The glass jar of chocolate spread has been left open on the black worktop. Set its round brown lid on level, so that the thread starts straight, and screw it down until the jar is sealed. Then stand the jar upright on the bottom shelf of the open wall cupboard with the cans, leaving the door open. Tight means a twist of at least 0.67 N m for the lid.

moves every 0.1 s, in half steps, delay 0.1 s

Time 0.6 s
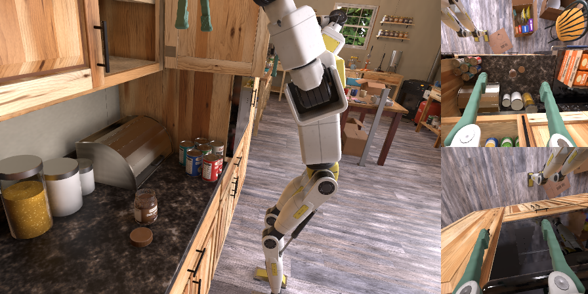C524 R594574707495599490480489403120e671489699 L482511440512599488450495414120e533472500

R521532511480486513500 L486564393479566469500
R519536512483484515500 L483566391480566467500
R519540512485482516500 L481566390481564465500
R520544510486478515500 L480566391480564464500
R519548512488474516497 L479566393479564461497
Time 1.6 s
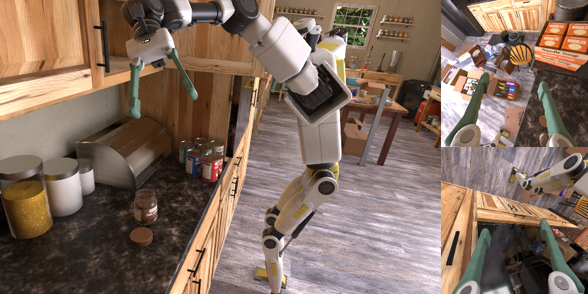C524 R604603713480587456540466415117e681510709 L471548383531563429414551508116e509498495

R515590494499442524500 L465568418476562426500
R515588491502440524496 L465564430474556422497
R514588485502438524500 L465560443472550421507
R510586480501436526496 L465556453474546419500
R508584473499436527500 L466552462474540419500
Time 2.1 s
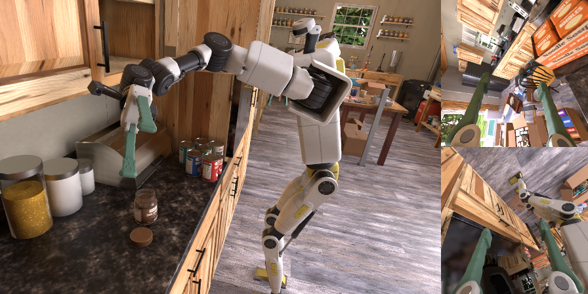C524 R607627709489583445587481454112e670517721 L462565365521524405480596520113e494533500

R509584469498436529500 L468550470472534418500e487644510
R508582460497434530500 L467550480472530418500
R504578458496436532500 L469548484469528418497
R503576454494436534500 L469548491468524417500
R500574447493438535497 L470548497467520419496
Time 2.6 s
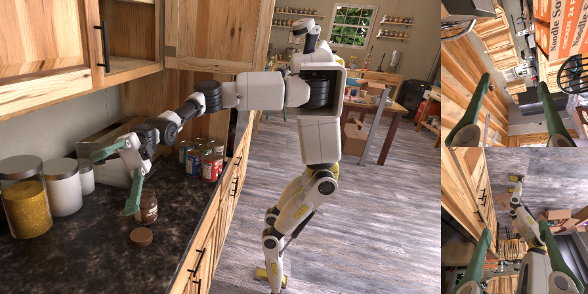C524 R609650698501578438599509513112e656531732 L453579359499489401557582490110e495573501

R498570443494440538507 L470548502464518419500
R497568442492440540500 L474550505459516418500e558632477
R495564438490442540500 L474552511457514419500e569624470
R493562434490444540497 L475550516454512419497e580618465
R492558431490446540500 L476550525448512420500e591612457
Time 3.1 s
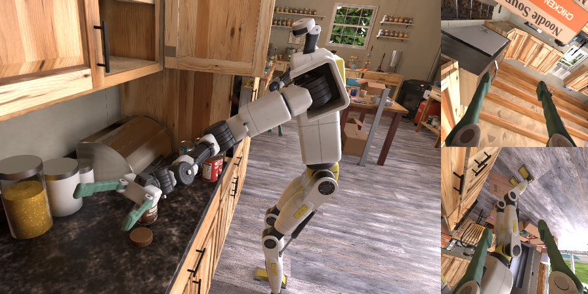C524 R608668682510574434567545559109e645549737 L446593362467466412592510461106e512608495

R492554428490446540496 L478550529444512422500
R492550426490448540500 L480554533440510424500
R490548424490452540500 L482554537434510424500
R488544420490454540500 L484554543429510428500e611558424
R488540417488454541500 L486554547424512432497e609540417
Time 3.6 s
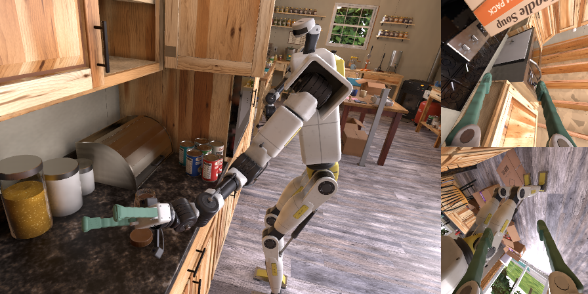C524 R605682661515571432512567573105e636568737 L440608371431459440564428475106e540631479

R486538413490456543500 L490558553419516435500e610524406
R484534412491456541497e463562486 L492558557415518440496
R483528411491458541500e459560484 L498558559413522446500
R480524411494460541496 L501560561411526449500
R478520410497462540500 L504562566408532455500
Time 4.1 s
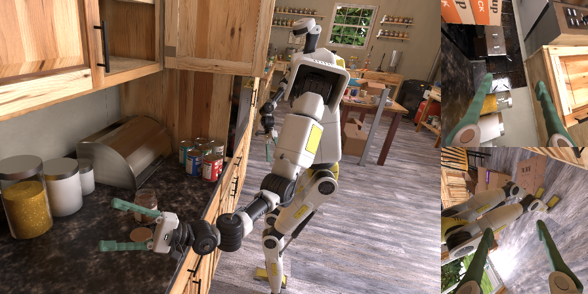C524 R601691637516571431456567560101e625586733 L439625387405476483516410540102e568631453

R475514411497462540500 L509560570408538462497
R474510409498462542500 L516562571410544469500
R470504411503462542500 L522562573412550473500
R466498413506462542500 L528556569417554477500
R465496418507462543503 L533550566425556480500
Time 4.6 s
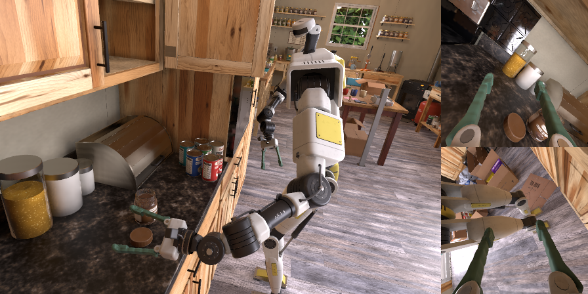C524 R593693612511577437416541535101e614603723 L445643406405511531525464590099e578609425

R469494426510464540500 L533540556439554484500e467404444
R470490437510468536500 L532530544454546487500e463420459
R472490448510474530496 L527518534466536492500e470436470
R480490460506478525500 L522512527475530493500
R485494473504484518500 L517508518484522495500
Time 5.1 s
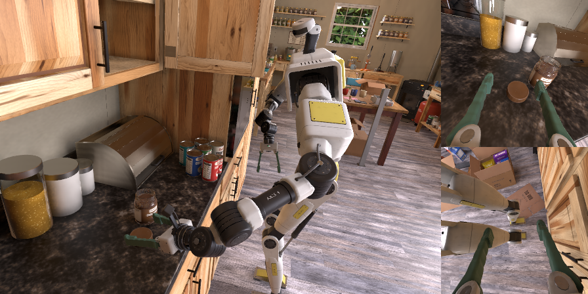C524 R585691596502584445401510511100e601615712 L453652417425538554557497582099e572590415

R489496481504490511500 L510504510490514497500
R495496491504494505500 L506502505494506498500
R498498496 L502500501
hold
hold
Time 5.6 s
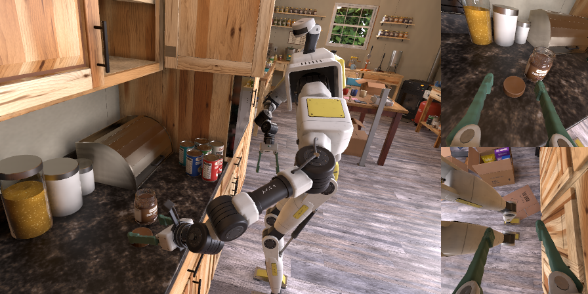C524 R584690593501585447400504505100e598616709 L455652418429542556562500579099e570586414

hold
hold
L491522511
L484542521
L479546524
L476538522500500500500
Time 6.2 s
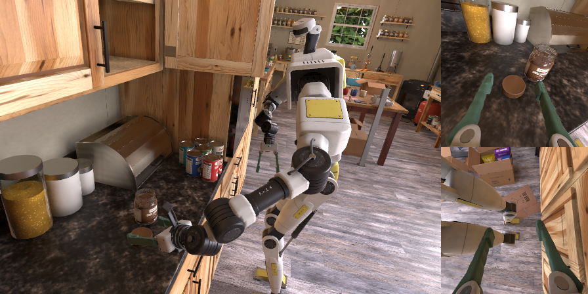C524 R584690593501585447400504505100e598616709 L453658421429542556562500578099e566590417

L478530519
L481520515
L490512510
hold
hold
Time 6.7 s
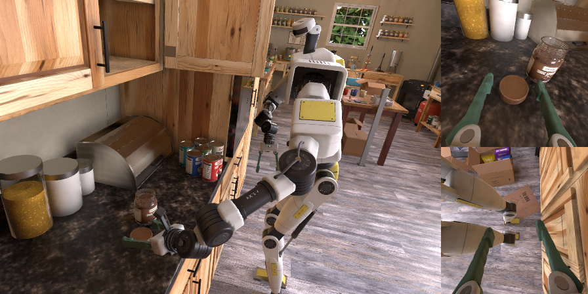C524 R584690593501585447400504505100e598616709 L448664425429542557562500578099e562593419

L500500500500500500463
hold
hold
hold
hold
hold
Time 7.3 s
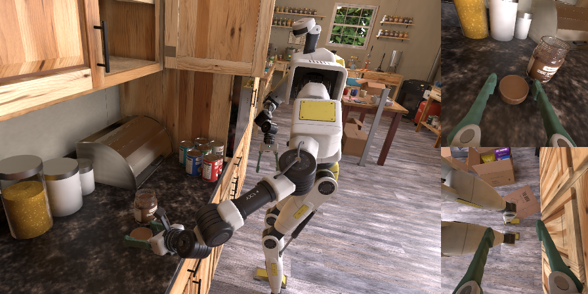C524 R584690593501585447400504505100e598616709 L448664426429542557562500578071e561593419

hold
hold
hold
hold
L500476500
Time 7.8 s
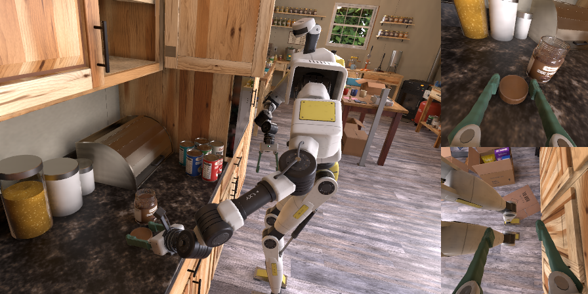C524 R584690593501585447400504505100e598616709 L448664425429542557562500578070e562593419

L500452500500498500500
L501440498500492500500
L500436500500488500500
L500430500502486501500e553502487
L498424503502484501500e555508494
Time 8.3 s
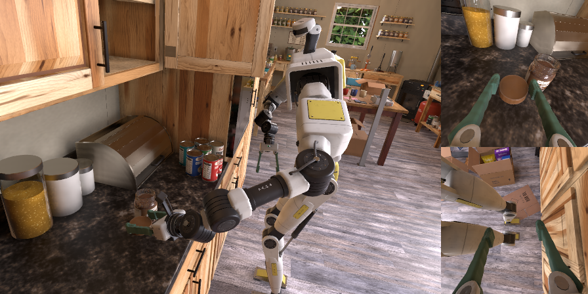C524 R584690593501585447400504505100e598616709 L448648425425542550555500583070e574590415

L498420509500480500500e558512497
L495430529499476502500
L494450554499472502500
L492470572500472503500
L492492582502474501500
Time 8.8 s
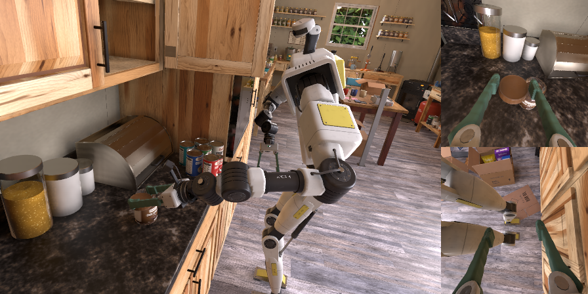C524 R584690593501585447400504505100e598617709 L447632436415543531534500594070e588598418

L492504572502480501500
L494506554502488501500
L496506538500494500500
L498506526
L498504516
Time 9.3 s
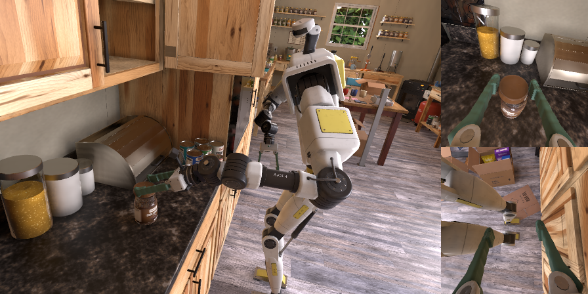C524 R584690593501585447400504505100e598617709 L445633450412542521523500597070e588606422

L500504507
hold
L500500500
hold
L502506501e501510508
L502516504e503516512
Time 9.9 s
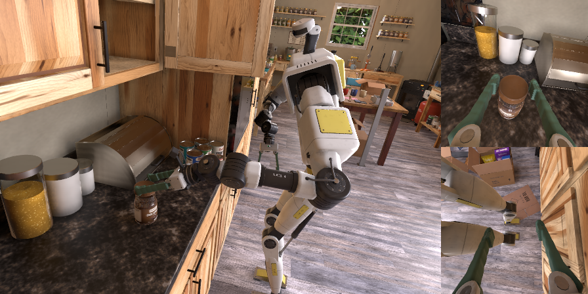C524 R584690593501585447400504505100e598617709 L445634451412542522524500597070e588607423

L501522506e504514511
L500522503e502510507
L500518500e504508505
L500526500e502508507
L499514502
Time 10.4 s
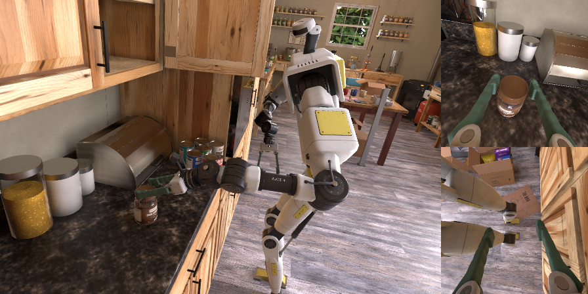C524 R584690593501585447400504505100e598616709 L445639451412542522524500597070e589609425

hold
hold
L500508500
L500506500501500498528
hold
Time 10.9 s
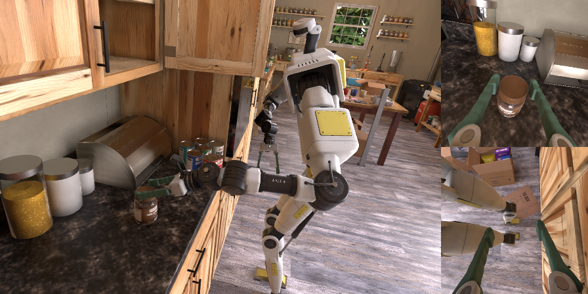C524 R584690593501585447400504505100e598616709 L445640451411541521524500597071e589610426

L499506502
hold
hold
hold
hold
L497516500500500503500
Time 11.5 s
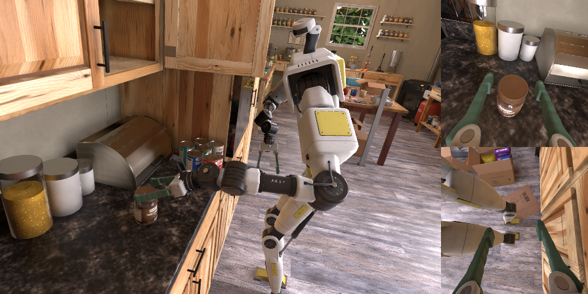C524 R584690593501585447400504505100e598616709 L445640452412542522524500597099e589610426

L494540501503500510500
L492558501503500515500
L492566501504500518500
L490560503504500518500
L493550502503498515500
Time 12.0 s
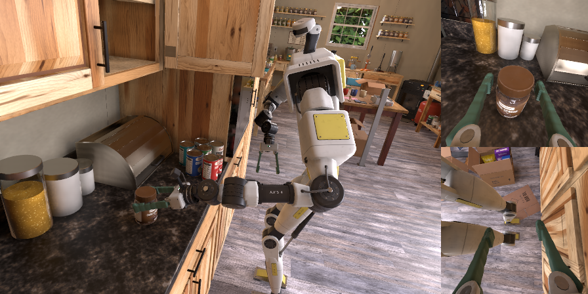C524 R584690593501585447400504505100e598616709 L443653452408531523524500597099e590620435

L496530502
L500514500500500503500
L500502500
L500500500500500500463
L500500500
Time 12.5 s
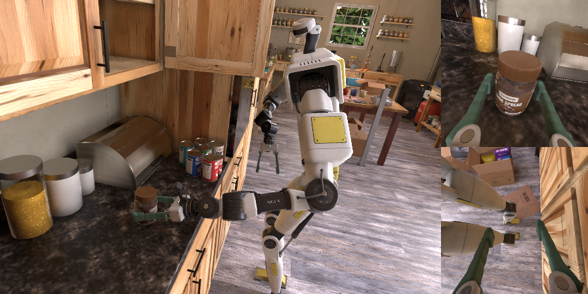C524 R584690593501585447400504505100e598616709 L443659452406526523524500597099e590623438

hold
hold
hold
hold
hold
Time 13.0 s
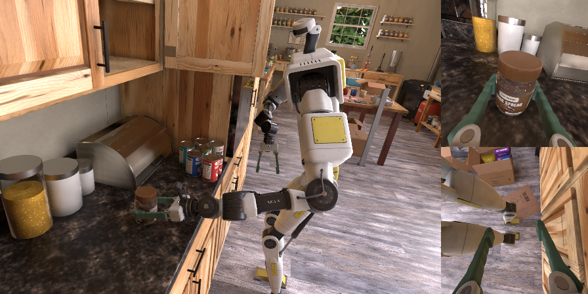C524 R584690593501585447400504505100e598616709 L443659452406526523523500597074e590623438

hold
hold
hold
L502482501
L505462504500502500500e509492489
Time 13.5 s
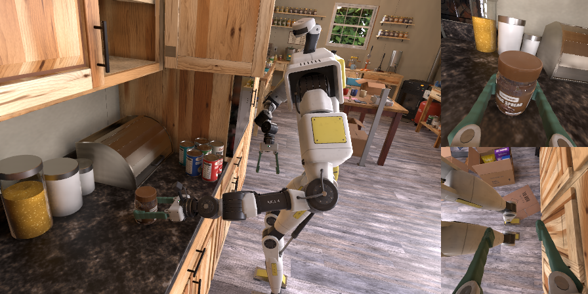C524 R584690593501585447400504505100e598616709 L443658452406526523524500597074e591622437

L515450507502508501500e515482481
L533456516500516500500
R502500501 L549468525499524502500
L560486531500528500500
L560494531502528501500
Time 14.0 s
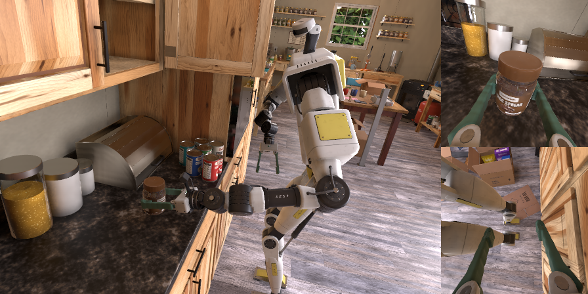C524 R584690593501585447400504505100e598616709 L453650457411526538539500592074e597615430

L554494529502526501500
L540494520500522500500
L526494515500516500500
L514496508
hold
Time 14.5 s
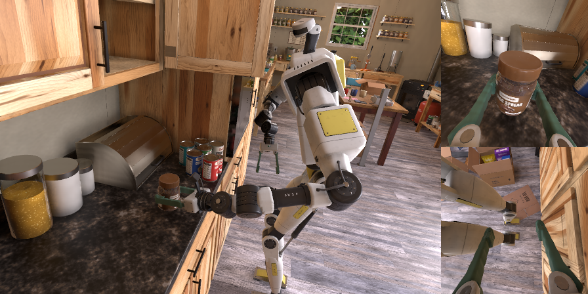C524 R584690593501585447400504505100e598616709 L462649462419526552554500584074e600609425

hold
hold
L520496513500510500500
L544494528500520500500
L566490543500528500500
L577488551500534500500e513466480
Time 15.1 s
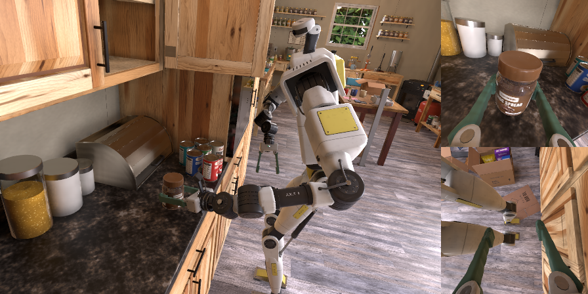C524 R584690593501585447400504505100e598616709 L469649466424526560562500579074e602604422

L581488555500538500500
L583490556500538500500
L586490556500538500500
L586488556500538500500
L586488556500540500500
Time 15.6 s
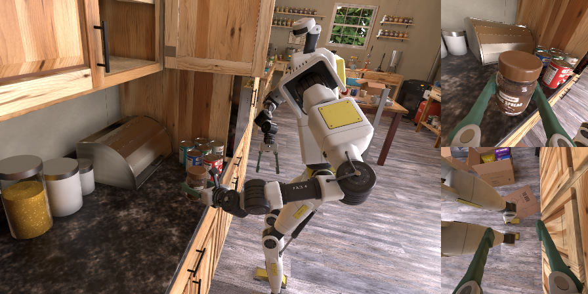C524 R584690593501585447400504505100e598616709 L491646481448526582584500554074e603593416

L584490555501540498500
L585490553501538498500
L585490553500538500500
L587490554500540500500
L589492555500540500500
